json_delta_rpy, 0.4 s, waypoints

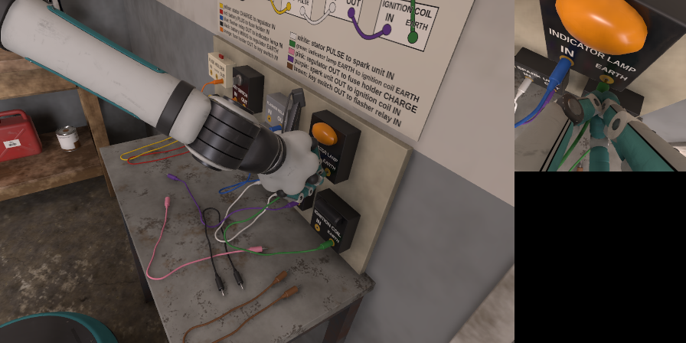R 627 -468 213, 80 -5 -60, -41 -78 -48, 5, tips 0 -6 148, 7 1 150, 0 9 151, -10 12 147, -11 -6 146. Base. Camera 217 -711 553, 59 55 -59, 71 -70 5

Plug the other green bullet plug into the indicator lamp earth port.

{"arm": {"position": {"x": 8.7, "y": -1.4, "z": 0.4}, "rotation": {"roll": -0.1, "pitch": -0.3, "yaw": -0.1}, "grip": 0.00, "thumb": {"thumb_x": 0.0, "thumb_y": 12.3, "thumb_z": -6.8}, "index": {"index_x": -18.6, "index_y": 2.7, "index_z": -9.9}, "middle": {"middle_x": -8.1, "middle_y": -20.2, "middle_z": -10.8}, "ring": {"ring_x": 9.5, "ring_y": -10.4, "ring_z": -7.2}, "little": {"little_x": 11.6, "little_y": 6.1, "little_z": -6.8}}, "base": {"forward": 0.1, "left": 0.0, "turn_left": 0.0}}
